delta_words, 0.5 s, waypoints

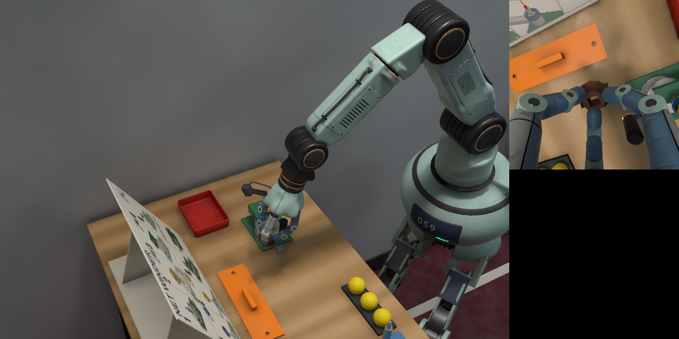R 31 997 928, -31 95 -11, 40 24 88, 20, tips 0 -19 146, 16 10 146, -15 9 145. Base. Camera 1118, 0 65 76, 100 0 0

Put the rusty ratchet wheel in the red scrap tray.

R left 120 up 14 away 122 tipaway 4 cw 5 tipleft 5 close 15t500512494i485491492m513492492 B500500500
